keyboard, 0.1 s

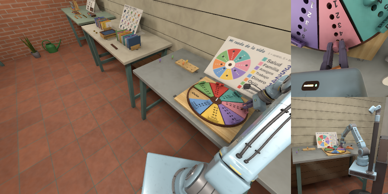R 590 528 392, -28 95 16, 49 0 87, 14. Base. Camera 1448, 0 76 65, 100 0 0

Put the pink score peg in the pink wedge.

> f3 x14
